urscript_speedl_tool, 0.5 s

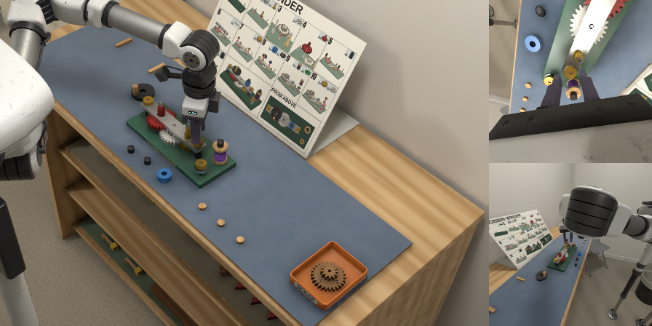R -43 1134 1180, 0 100 0, 17 0 99, 33. Base. Camera 1235, 4 72 69, 100 -5 0

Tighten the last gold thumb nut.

speedl(in_tool([0.000, 0.000, 0.001, 0.00, 0.00, -1.98]), a=5)
rq_move(179)
set_base([0.000, 0.000, 0.000])
